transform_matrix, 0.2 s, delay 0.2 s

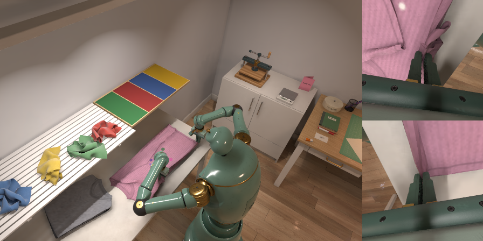R 428 -257 831, -8 -1 -100, 100 3 -8, 4. L 434 196 867, 8 0 -100, -98 -17 -8, 7. Base. Camera -153 901 2302, 39 -60 -70, -79 -61 8
right matrix: -0.032 0.996 -0.083 0.428 0.999 0.031 -0.007 -0.257 -0.004 -0.083 -0.997 0.831; gripper: 0.004
left matrix: 0.174 -0.981 0.085 0.434 -0.985 -0.174 0.001 0.196 0.014 -0.084 -0.996 0.867; gripper: 0.007
base: 0.000 0.000 0.000

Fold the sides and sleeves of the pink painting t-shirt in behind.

right matrix: -0.031 0.988 -0.149 0.449 1.000 0.031 -0.003 -0.256 0.002 -0.149 -0.989 0.839; gripper: 0.002
left matrix: 0.377 -0.913 0.157 0.477 -0.925 -0.380 0.008 0.206 0.053 -0.148 -0.988 0.878; gripper: 0.001
